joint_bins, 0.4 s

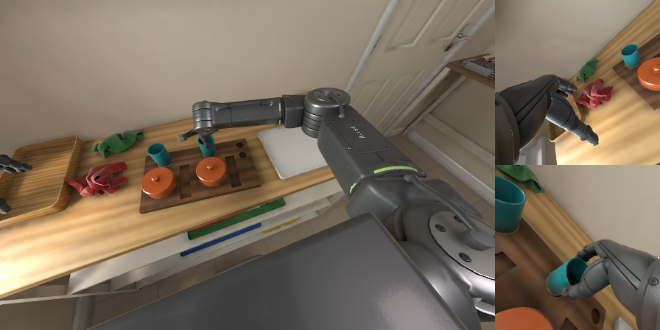R joints 81 23 -93 92 46 -70 73, 583 -20 949, 0 0 -100, 100 9 0, 50, tips 13 7 104, 20 69 105, 5 71 105, -8 35 47, -18 35 43. L joints 1 80 20 126 74 -82 33, 432 371 1110, 0 0 -100, -100 0 0, 81, tips 13 10 103, 18 -89 104, 3 -90 105, -11 -90 102, -24 -88 86. Torso joints 754. Base. Head -20 55. Camera 121 -23 1413, 54 -20 -82, -34 -94 0

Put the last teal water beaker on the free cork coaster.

128 128 128 128 128 128 128 164 128 115 129 129 135 128 128 135 129 128 128 127 128 128 128 128 128 128 128 128 128 128 255 128 128 128 128 128 128 128 128 128 128 128 128 128 128 128 128 128 128 128 128 128
